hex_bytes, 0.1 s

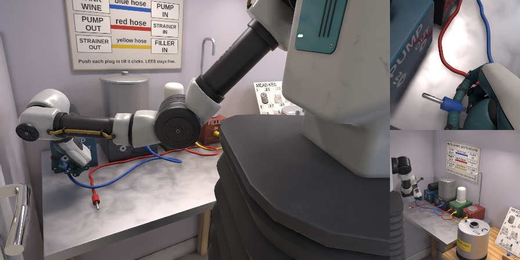R -346 392 626, -48 88 0, 79 43 45, 4, tips 17 33 106, 19 59 108, 7 45 63, -10 43 56, -22 42 51. Base. Camera 433, 2 35 93, 100 -6 0

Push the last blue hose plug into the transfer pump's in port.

81780680A8017E282BFFF800800800800800800800800800800800800800800800800800800
